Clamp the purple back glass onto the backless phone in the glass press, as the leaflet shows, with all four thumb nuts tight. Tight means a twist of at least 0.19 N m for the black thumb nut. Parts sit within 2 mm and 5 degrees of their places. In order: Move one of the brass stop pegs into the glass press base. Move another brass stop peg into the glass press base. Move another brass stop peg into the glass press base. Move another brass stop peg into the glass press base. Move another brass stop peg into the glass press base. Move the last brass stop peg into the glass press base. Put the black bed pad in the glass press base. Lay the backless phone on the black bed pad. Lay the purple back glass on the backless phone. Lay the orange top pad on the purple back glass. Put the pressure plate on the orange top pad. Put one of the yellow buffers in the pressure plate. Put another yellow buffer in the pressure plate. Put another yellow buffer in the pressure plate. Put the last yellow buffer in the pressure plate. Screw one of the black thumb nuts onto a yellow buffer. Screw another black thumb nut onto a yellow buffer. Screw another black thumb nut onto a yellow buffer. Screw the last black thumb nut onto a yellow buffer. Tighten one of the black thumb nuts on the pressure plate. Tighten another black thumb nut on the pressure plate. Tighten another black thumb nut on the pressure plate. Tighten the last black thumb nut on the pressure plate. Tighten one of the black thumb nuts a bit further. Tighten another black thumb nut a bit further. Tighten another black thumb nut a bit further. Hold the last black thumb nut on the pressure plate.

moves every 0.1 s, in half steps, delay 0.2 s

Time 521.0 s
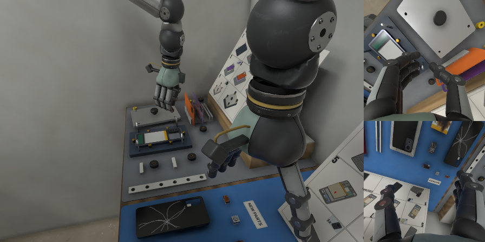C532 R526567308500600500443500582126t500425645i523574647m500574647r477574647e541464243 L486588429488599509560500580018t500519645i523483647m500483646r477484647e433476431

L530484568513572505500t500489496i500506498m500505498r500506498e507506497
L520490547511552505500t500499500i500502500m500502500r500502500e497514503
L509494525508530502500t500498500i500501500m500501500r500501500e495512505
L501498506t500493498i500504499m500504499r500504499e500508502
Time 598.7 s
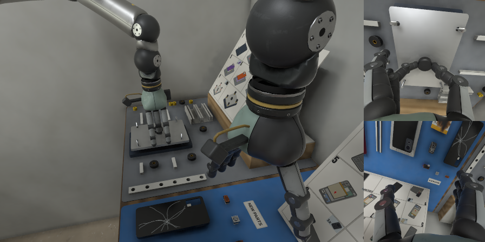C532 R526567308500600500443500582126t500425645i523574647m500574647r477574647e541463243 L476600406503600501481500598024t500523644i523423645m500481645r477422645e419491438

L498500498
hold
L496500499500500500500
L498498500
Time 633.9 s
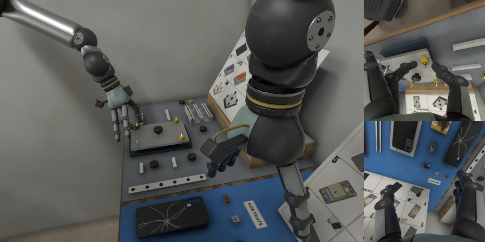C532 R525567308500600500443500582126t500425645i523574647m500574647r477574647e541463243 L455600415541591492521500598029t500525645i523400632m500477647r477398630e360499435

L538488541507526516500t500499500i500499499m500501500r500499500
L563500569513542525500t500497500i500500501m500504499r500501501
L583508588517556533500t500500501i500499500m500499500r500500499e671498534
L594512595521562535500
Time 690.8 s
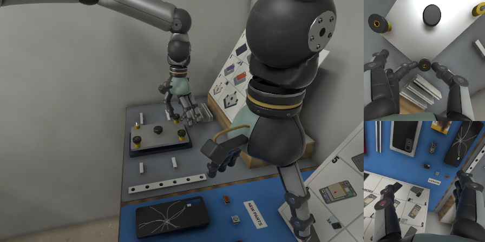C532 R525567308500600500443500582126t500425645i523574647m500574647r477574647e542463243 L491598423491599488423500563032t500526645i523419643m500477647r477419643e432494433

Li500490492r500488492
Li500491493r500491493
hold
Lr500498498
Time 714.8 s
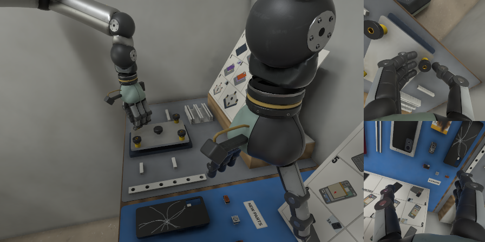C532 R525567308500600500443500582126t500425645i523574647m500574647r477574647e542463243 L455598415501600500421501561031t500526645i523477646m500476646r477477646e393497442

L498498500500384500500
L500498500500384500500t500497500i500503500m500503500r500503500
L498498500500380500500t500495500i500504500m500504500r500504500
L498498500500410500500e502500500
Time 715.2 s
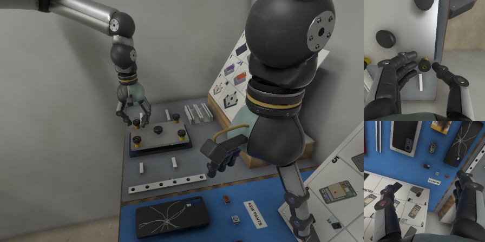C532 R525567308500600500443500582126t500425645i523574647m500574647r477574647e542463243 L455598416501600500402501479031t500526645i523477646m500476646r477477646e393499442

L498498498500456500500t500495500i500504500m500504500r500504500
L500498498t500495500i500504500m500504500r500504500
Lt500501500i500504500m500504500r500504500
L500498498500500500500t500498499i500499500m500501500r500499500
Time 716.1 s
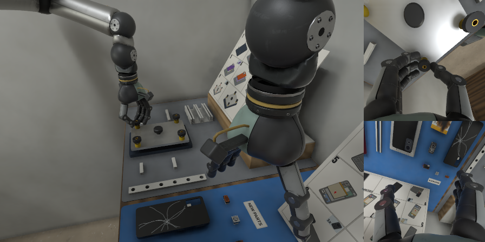C532 R525567308500600500443500582126t500425645i523574647m500574647r477574647e542463243 L455598416500600500435500424021t500520645i523483646m500481646r477483646e393499442

L502496498500616498500
L502496498500616498500i500501500r500501500e506486501
L502498498500618500500
L502498498500618500500
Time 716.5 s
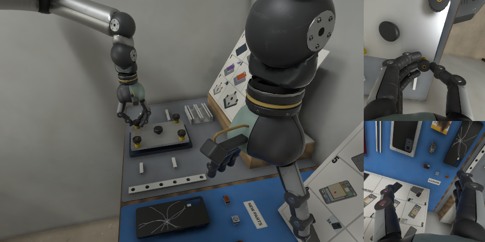C532 R525567308500600500443500582126t500425645i523574647m500574647r477574647e542463243 L455598416500600500402500482021t500519644i523485645m500481647r477485645e393499442

L501498496500618500500t500491497m500506498
L501498496500616500500
L501498496500618500500e508488502
L501498494500620500500
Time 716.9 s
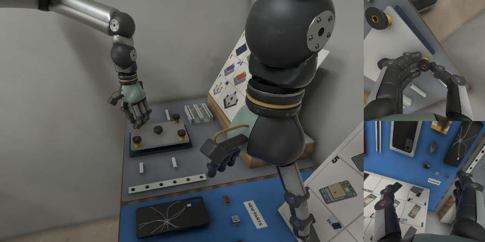C532 R525567308500600500443500582126t500425645i523574647m500574647r477574647e542463243 L455598416500600500423500564020t500519644i523486645m500481647r477486645e393497442

L499498494500618500500
L499498494500620500500
L497498493500620500500e510488500
L497498495500618500500
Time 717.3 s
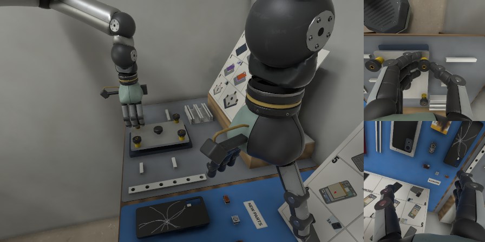C532 R525567308500600500443500582126t500425645i523574647m500574647r477574647e542463243 L455598416500600500499500600020t500519644i523486645m500481646r477486645e394496442

L497496495500618500500
L497496495500618500500
L497498497500616500500e508490500
L497498497500616500500
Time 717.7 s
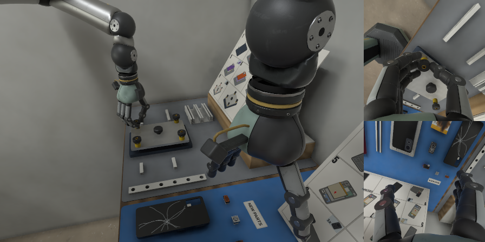C532 R525567308500600500443500582126t500425645i523574647m500574647r477574647e542463243 L455598416500600500577500563020t500519644i523486645m500481646r477486645e395494442

L495496497500618500500m500507498r500501500
L494498499500618500500i500501500e506486499
L496498499500616500500
L496496499502616500500
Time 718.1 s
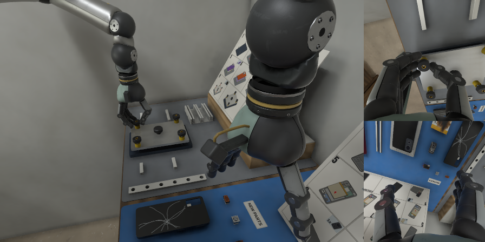C532 R525567308500600500443500582126t500425645i523574647m500574647r477574647e541463243 L455598416500600500598500481020t500519644i523486645m500480646r477486645e396492442

L496498501502618500500
L498498502500618500500t500496499m500504499e508486500
L498498502500618500500t500499500m500499500
L498498502500562500500t500501500i500499500r500499500
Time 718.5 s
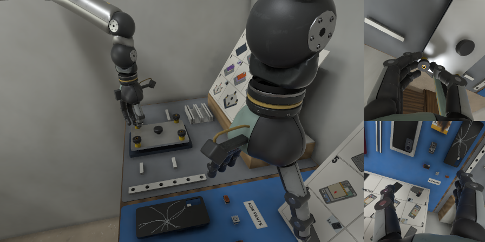C532 R525567308500600500443500582126t500425645i523574647m500574647r477574647e541463243 L455598416500600500549500413020t500519644i523487645m500480646r477487645e397490442

L498498502500470500500i500498500m500499500
L498498502500406500500t500501500m500499500r500498500
L498498500500384500500i500497500m500498500r500498500
L500500498500384500500t500504499i500495500m500495500r500495500e504508501
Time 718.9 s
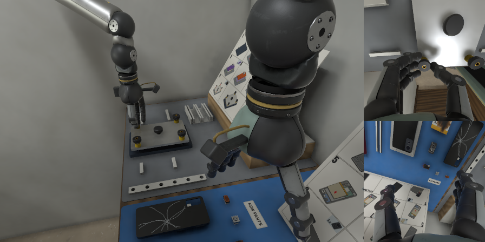C532 R525567308500600500443500582126t500425645i523574647m500574647r477574647e542463244 L455598416500600500513500401023t500521645i523486645m500479647r477486645e398489442

L500500500500384500500m500497500
L498498498500384500500m500499500
L497498497500382500500i500496501r500495501
L498498498500382500500t500501500i500496501e500508500
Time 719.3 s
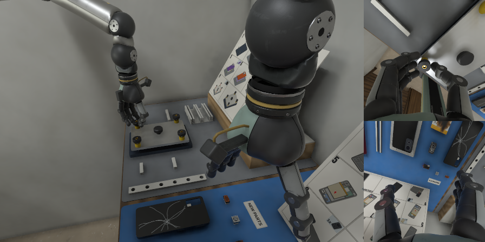C532 R525567308500600500443500582126t500425645i523574647m500574647r477574647e542463244 L455598416500600500584500446030t500524645i523482645m500476647r477483645e397491442

L497500497500380502500i500496501r500496501
L498498498500382500500r500497501
L500498498500382500500t500500501e500506500
L500498498500384500500
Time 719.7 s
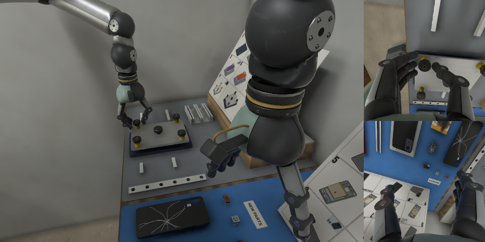C532 R525567308500600500443500582126t500425645i523574647m500574647r477574647e542463243 L455598416500600499595500531031t500525644i523478646m500476647r477478646e395493442

L500498498500382500500
L498500498500382500500e500506500
L500500498500382500500
L500498498500382500500
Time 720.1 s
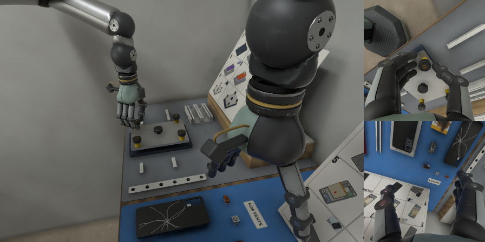C532 R525567308500600500443500582126t500425645i523574647m500574647r477574647e542463243 L455598416500600499546500589031t500525645i523477646m500476647r477477647e394495442

L498498500500384502500
L498498498500382500500e504506499
L500498498500384500500
L500498500500384500500
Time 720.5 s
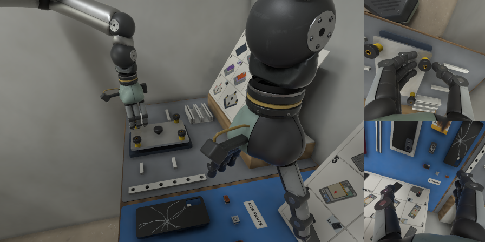C532 R525567308500600500443500582126t500425645i523574647m500574647r477574647e542463243 L455598415500600500459500591031t500525645i523477646m500476647r477476647e394497442

L498498500500382500500
L498498500500384500500e500504500
L498500500500384500500
L500500500500382500500t500496500i500503501m500504500r500504500
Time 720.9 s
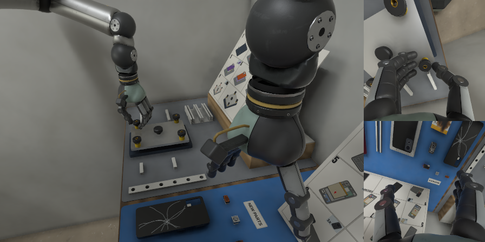C532 R525567308500600500443500582126t500425645i523574647m500574647r477574647e541463243 L456598416500600500401500516031t500525645i523477646m500476647r477476647e393499442

L498498500500384500500t500494500i500504501m500505500r500505500e502508498
L498498500500408500500m500505500r500505500
L498498498500454500500t500499500i500506500m500505500r500505500
Lt500498499i500502499m500501500r500501500
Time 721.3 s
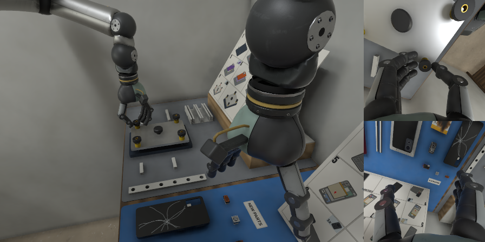C532 R525567308500600500443500582126t500425645i523574647m500574647r477574647e541463243 L455598416500600500425500434026t500523645i523478647m500479647r477479647e393500442

Lt500495498i500502499m500502499r500501499
Lt500490497i500503499m500503499r500502499
L498498500500526500500t500490496i500503498m500505498r500503498
L498496500500574498500t500490497i500504499r500503499
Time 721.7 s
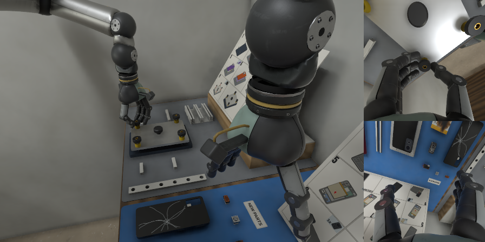C532 R525567308500600500443500582126t500425645i523574647m500574647r477574647e541463243 L455598416500600500439500420022t500521645i523483646m500481647r477482646e393500442

L498496500500606498500m500506498r500503499e504486501
L500496500500618500500m500507498r500502500
L500494500500620500500m500508498
L500496500500618498500i500501500
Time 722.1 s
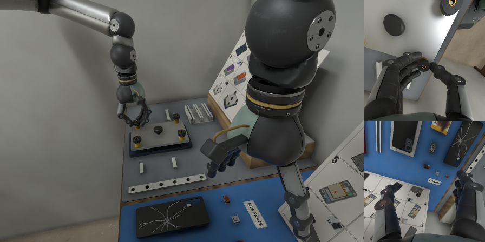C532 R525567308500600500443500582126t500425645i523574647m500574647r477574647e541463243 L455598416500600500410500456021t500519644i523486645m500480647r477485645e393499442

L500496498500616498500r500501500
L500494498500618500500e512486501
L500496498500620500500m500509497
L501496496500618500500
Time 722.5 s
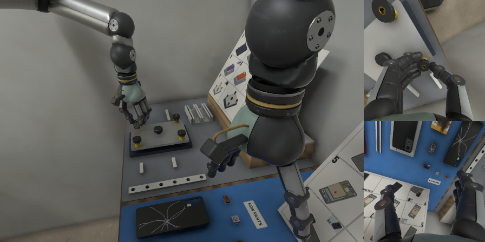C532 R525567308500600500443500582126t500425645i523574647m500574647r477574647e542463243 L455598416501600500414501552021t500519645i523487645m500480647r477487645e392498442

L499494496502616500500t500491497
L497496497500618500500e510488500
L497496497500618500500
L497494497500616500500
